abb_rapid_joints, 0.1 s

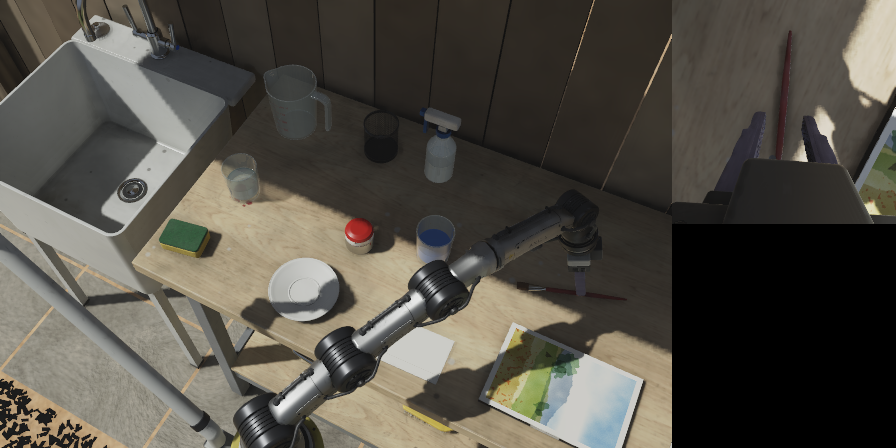R joints 30 60 3 33 -10 73 43, 563 -377 61, 8 -25 -97, -95 -32 0, 36. Camera -235 -322 1293, 47 30 -83, 48 -88 -5
MoveAbsJ [30.4,59.9,3.1,32.6,-10.3,73.2,42.8], vmax, fine, tool0;
g_MoveTo 36.0;

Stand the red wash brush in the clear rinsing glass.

MoveAbsJ [30.5,60.3,3.2,32.5,-10.3,72.8,42.8], vmax, fine, tool0;
